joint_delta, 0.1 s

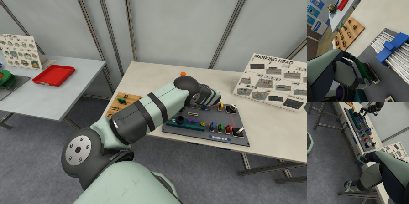R joints 149 36 -66 97 -69 -42 -80, 322 -485 182, 0 0 -100, 58 82 0, 51, tips 12 8 104, 20 71 105, 5 71 105, -8 34 56. L joints 106 -16 11 58 63 -59 89, 533 186 70, 5 -5 -100, 53 -85 7, 33, tips 13 -9 104, 13 -72 106, 5 -37 53, -8 -36 46. Torso joints 777. Base. Head 40 52. Camera 113 46 654, 47 40 -78, 64 -76 0

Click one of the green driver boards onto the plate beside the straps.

R500501500499500500500501t500499500i500500500m500500500r500500500 L504508517508503516511485t501487499i501511500m500500500r500500500 B500500500
